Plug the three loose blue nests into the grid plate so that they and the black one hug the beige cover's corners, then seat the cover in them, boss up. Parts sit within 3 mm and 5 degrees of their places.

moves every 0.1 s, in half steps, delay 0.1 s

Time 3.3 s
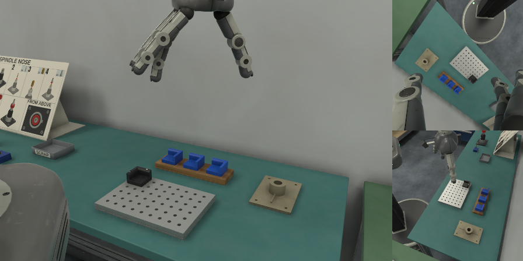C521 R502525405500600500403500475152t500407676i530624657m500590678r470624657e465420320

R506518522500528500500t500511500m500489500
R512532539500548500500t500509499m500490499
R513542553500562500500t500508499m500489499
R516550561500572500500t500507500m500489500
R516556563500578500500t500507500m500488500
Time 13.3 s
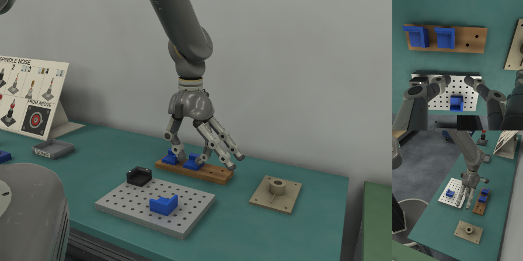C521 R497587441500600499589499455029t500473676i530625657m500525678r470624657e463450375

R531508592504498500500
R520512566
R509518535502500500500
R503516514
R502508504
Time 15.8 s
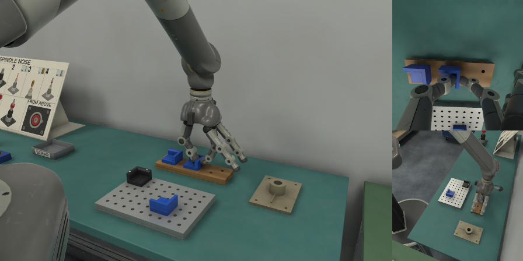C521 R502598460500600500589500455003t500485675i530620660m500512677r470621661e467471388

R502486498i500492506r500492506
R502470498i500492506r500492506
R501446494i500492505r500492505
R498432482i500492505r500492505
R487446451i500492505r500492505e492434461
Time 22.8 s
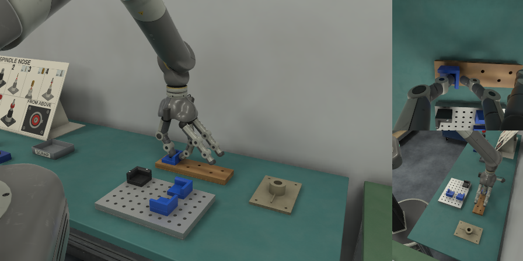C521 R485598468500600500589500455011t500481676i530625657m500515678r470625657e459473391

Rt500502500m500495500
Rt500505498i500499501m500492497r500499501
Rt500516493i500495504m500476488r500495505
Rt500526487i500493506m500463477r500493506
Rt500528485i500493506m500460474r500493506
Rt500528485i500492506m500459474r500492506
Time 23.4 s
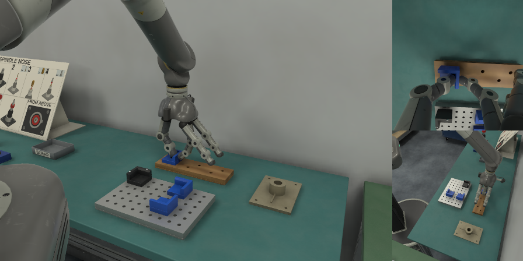C521 R485598468500600500589500455004t500484676i530621660m500511678r470621660e459473391

R500498500i500492506r500492506
R500484500i500492506r500492506
R500464498500498500500i500492505r500492505
R495440494500490500500i500492505r500492505
R491430489500476500500t500527486i500492505r500493504
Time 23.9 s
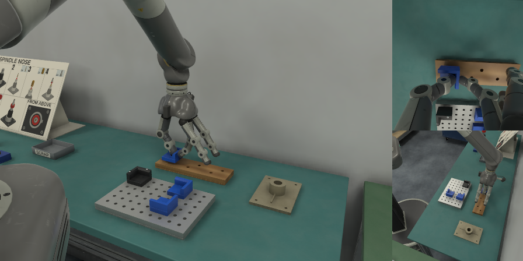C521 R485595468500600500590500456003t500485675i530610668m500511678r470610669e458471390

R480450476500450500500i500492504r500492504
R471478465500428500500
R466494461498420500500i500496502r500494503
R466498461498418500500i500495502r500494503
R464500461500418500500
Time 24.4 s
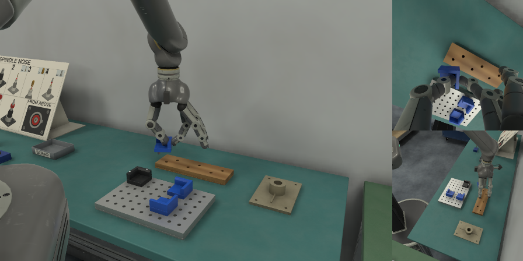C521 R480585461500600500600500505003t500485675i530599674m500511678r470599674e459458383

R466500459498418500500e520472474
R466498459498418500500
R468500461498420502500
R466500461498420502500
R466500461500418500500
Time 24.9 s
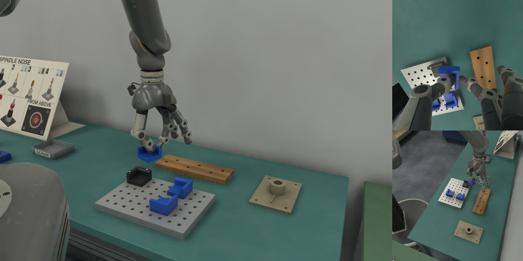C521 R470585450500600500566500575003t500485675i530595676m500511678r470595676e463450376

R466500461500418500500
R466498459498418502500
R468498459498418500500
R468500461498420500500
R464500461498420500500
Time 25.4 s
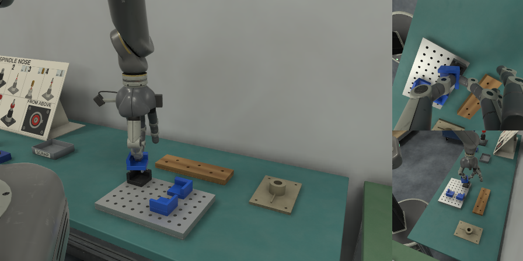C521 R461584439500600500493500600003t500485675i530595676m500511678r470595676e465445369

R466500461498418500500e516490480
R466500459500418502500
R468504461500422502500
R473520468498434500500
R478536478498450500500
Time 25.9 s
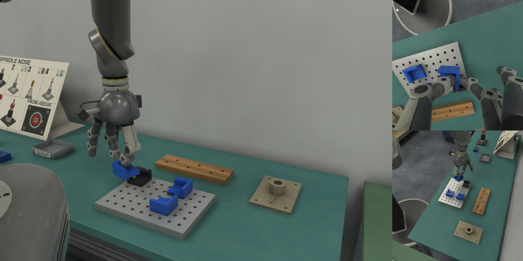C521 R452585428500600500425500566003t500485675i530595676m500511678r470595676e469442364

R489544487500472500500
R497538494
R500522498
hold
R500500500500500500500
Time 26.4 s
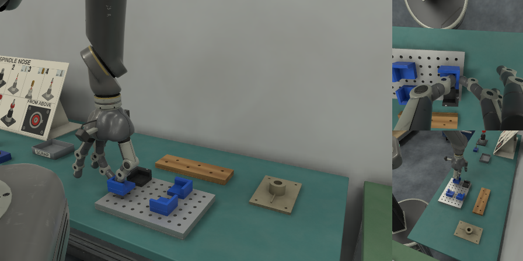C521 R449594424500600500411500545003t500485675i530595676m500511678r470595676e470446369

R500498500
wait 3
R498500500
R496502500
R498506500500498500500
R500508500
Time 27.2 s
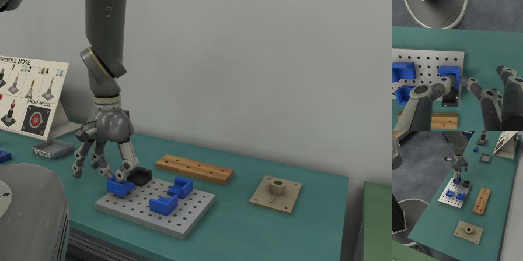C521 R448594425500600500411500545003t500485675i530595676m500511678r470595676e469446369

R500510500
R498512500
R500514500
R500512500
R500506500
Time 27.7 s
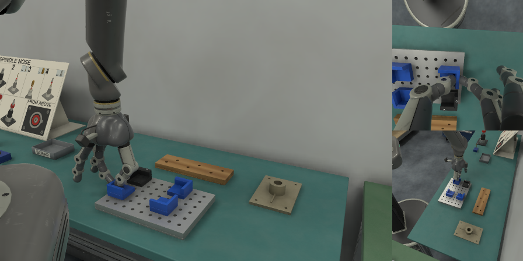C521 R448598425500600500411500545003t500485675i530595676m500511678r470595676e469448371

hold
hold
R500500500t500514494m500477489
R500498500t500501500m500499500
Rt500498500m500501500
Rt500497500m500502500
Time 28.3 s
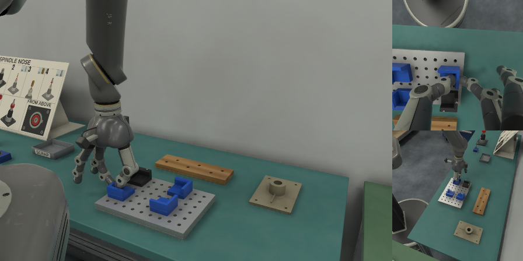C521 R448598425500600500411500545004t500484675i530595676m500512678r470595676e469448371

Rt500497499m500503499
Rt500492500i500508496m500509500r500508496
Rt500490500i500516491m500512500r500517491
Rt500493500i500517491m500510500r500523486
Rt500496500i500516490m500505500r500519487
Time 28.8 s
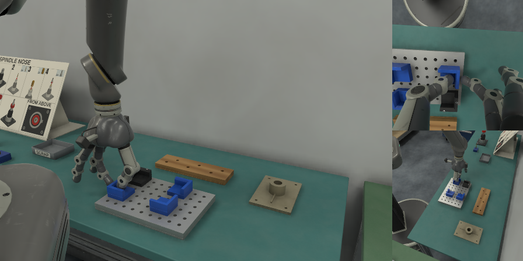C521 R448598425500600500411500545020t500477675i530602673m500520678r470602673e469448371

R500498500i500514490r500512491
R500484500i500511491r500508493
R502466500t500497500i500508493m500503500r500505495
R522454500t500488500m500511500
R550450501t500482500m500517500r500502498
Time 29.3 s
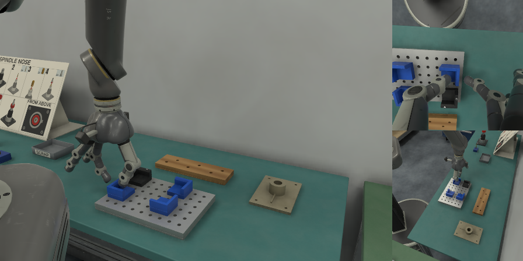C521 R448594425500600500411500545029t500473675i530622659m500525678r470622659e469446369

R579464505i500501499r500502499
R601486505t500490500
R609500506500498500500e560516480
R611502506
R613500506500498500500
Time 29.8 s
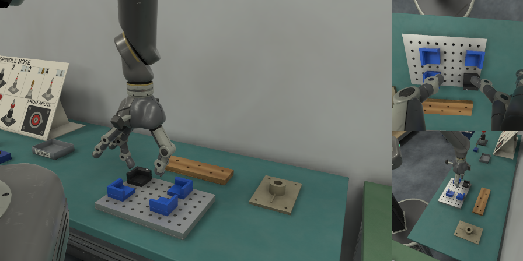C521 R470587426500600500410500544062t500456676i530624657m500542678r470625656e480444360

R611502506
R609500506
R611500506500498498500
R611500506
R609500506
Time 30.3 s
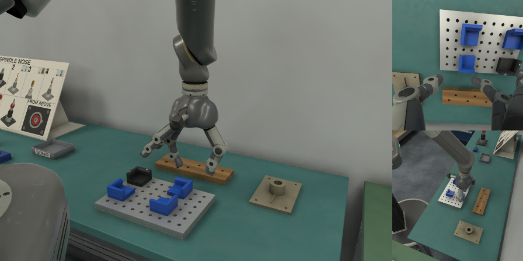C521 R501587428500600500409500542063t500455676i530624657m500542678r470625657e494450356

R611500506500500500500
R611500506500498500500
R611500506
R609500506e540546494
R603504505502498498500
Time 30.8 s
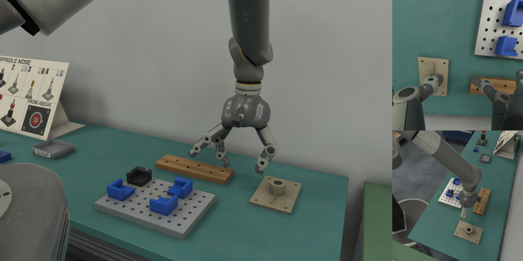C521 R532587430499600500409499541063t500455676i530624657m500542678r470625657e505460354

R593508506
R563514504
R530520501
R510516499500500498500
R504506502
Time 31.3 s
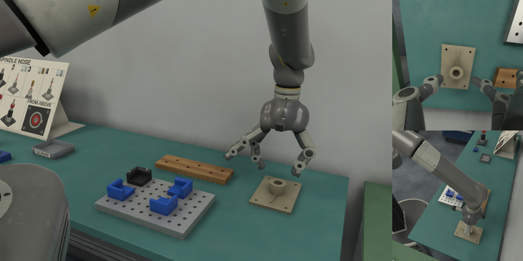C521 R552590431499600500408499540063t500455676i530624657m500542678r470625657e513472355

hold
hold
hold
R498514498
R498530498t500504500m500496500
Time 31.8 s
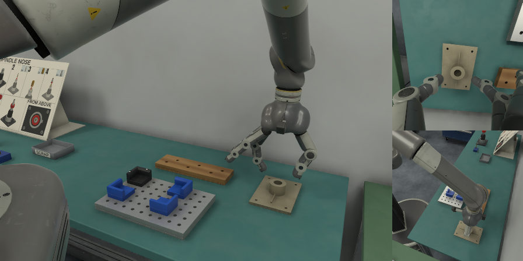C521 R553591431500600500408500540063t500455676i530624657m500542678r470625657e513472355

R498538500t500505500m500495500
R500534502m500495500
R500524500t500505500m500495500
R500514500t500505500m500495500
R500504500t500505500m500495500
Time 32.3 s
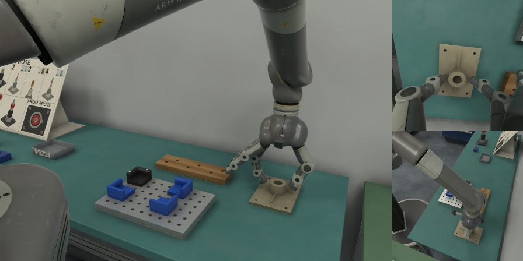C521 R553600431500600500408500540053t500460676i530624657m500537678r470625657e514477357

Rt500505500m500495500
Rt500505500m500495500
Rt500505500m500495500
Rt500505500m500495500
Rt500500501m500495500
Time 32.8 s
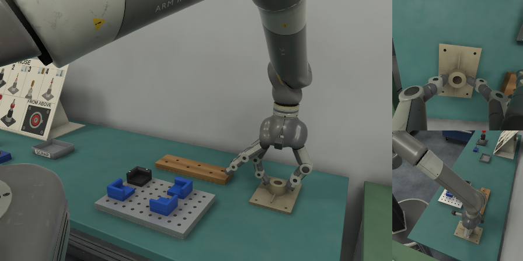C521 R553600431500600500408500540039t500467676i530624657m500530678r470625657e514477357

Rt500510497i500497503m500484495r500498502
Rt500521493i500495505m500469487r500495505
Rt500530488i500493506m500457479r500491508
Ri500492506m500459480r500491507
Rt500530488i500492506m500458479r500492506
Ri500492506r500492506
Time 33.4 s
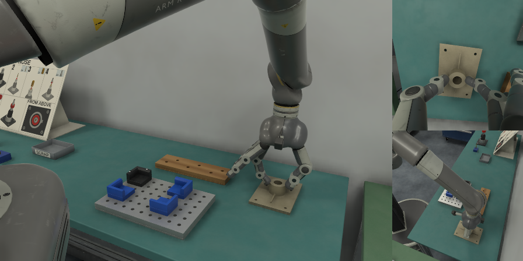C521 R553600431500600500408500540034t500469675i530616664m500527677r470616664e514477357

Rt500529489i500492505r500492505
R500496500i500492505r500492505
Ri500492505r500494504
Rt500524491i500492505m500464484r500492504
Rt500518494i500492505m500472489r500492505
